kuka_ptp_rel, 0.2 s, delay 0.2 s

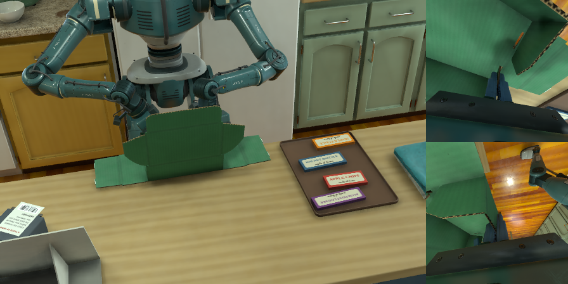R joints 51 43 -72 113 73 -64 -30, 390 -62 910, 3 49 -87, -100 -2 -5, 2. L joints 53 22 -65 93 43 -96 72, 496 94 903, 22 7 -97, -23 97 1, 4. Torso joints 465. Base. Camera 1850 -115 1938, -80 12 -59, 18 98 -4

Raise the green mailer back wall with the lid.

R: PTP_REL {A1 0.00, A2 -0.01, A3 -0.01, A4 -0.05, A5 0.02, A6 0.02, A7 -0.03}
R: GRIP(0.0)
L: PTP_REL {A1 -1.18, A2 0.58, A3 -0.80, A4 0.86, A5 -2.52, A6 2.20, A7 0.77}
L: GRIP(5.4)
